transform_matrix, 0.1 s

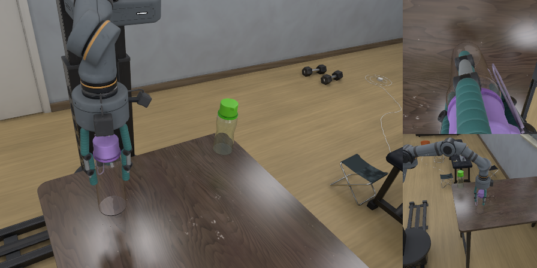R 683 -192 142, 0 0 -100, -70 -72 0, 62. Camera 1232 -327 642, -68 45 -58, 51 86 8
matrix: 0.717 -0.697 -0.003 0.683 -0.697 -0.717 0.001 -0.192 -0.003 0.001 -1.000 0.142; gripper: 0.062

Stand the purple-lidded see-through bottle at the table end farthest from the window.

matrix: 0.717 -0.697 -0.003 0.665 -0.697 -0.717 -0.002 -0.164 -0.001 0.004 -1.000 0.143; gripper: 0.051
